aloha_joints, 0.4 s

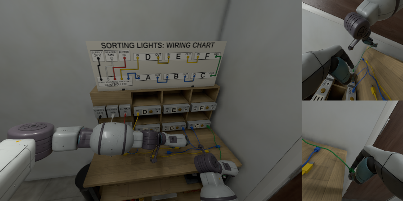R joints 13 10 -1 116 -44 -104 87, 524 -430 7, 21 -25 -94, -13 -96 23, 2, tips 21 42 153, 24 73 155, 9 55 79. L joints 87 31 -100 107 15 -12 21, 630 -189 137, 55 -43 -72, 18 90 -40, 11, tips 22 -36 153, 24 -80 155, 9 -55 93. Torso joints 540. Base. Head 0 29. Camera 156 0 695, 88 0 -48, 0 -100 0
[1.516, 0.538, -1.747, 1.869, 0.261, -0.209, 0.374, 0.09, 0.022, -0.036, 0.153, 0.024, -0.080, 0.155, 0.009, -0.055, 0.093, 0.219, 0.170, -0.011, 2.030, -0.760, -1.814, 1.510, 0.02, 0.021, 0.042, 0.153, 0.024, 0.073, 0.155, 0.009, 0.055, 0.079, 0.540, 0.000, 0.000, 0.000, -0.001, 0.501]

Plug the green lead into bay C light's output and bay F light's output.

[1.516, 0.538, -1.747, 1.869, 0.261, -0.209, 0.374, 0.09, 0.022, -0.036, 0.153, 0.023, -0.079, 0.155, 0.009, -0.055, 0.093, 0.224, 0.140, -0.036, 1.995, -0.816, -1.836, 1.548, 0.00, 0.025, 0.055, 0.149, 0.026, 0.060, 0.151, 0.009, 0.055, 0.079, 0.540, 0.000, 0.000, 0.000, -0.001, 0.501]
